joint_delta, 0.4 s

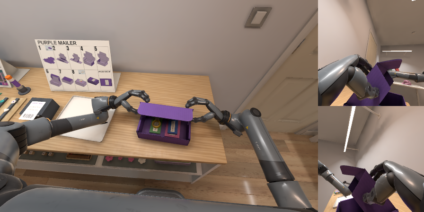R joints 0 30 -5 95 131 -68 -52, 464 -108 977, -16 94 -29, 63 32 71, 48, tips 17 15 124, 26 79 125, 6 79 124, -15 79 121. L joints 35 55 -75 76 12 71 81, 484 107 976, -33 -90 -29, -56 43 -71, 48, tips 17 -15 124, 26 -79 125, 6 -79 125, -15 -79 121. Torso joints 733. Base. Camera 123 6 1478, 59 5 -81, 8 -100 0

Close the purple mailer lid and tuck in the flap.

R491476513486496460411499t500500500i500499500m500500500r500500500 L483488510484481527425499t500500500i500500500m500499500r500500500 B500500500
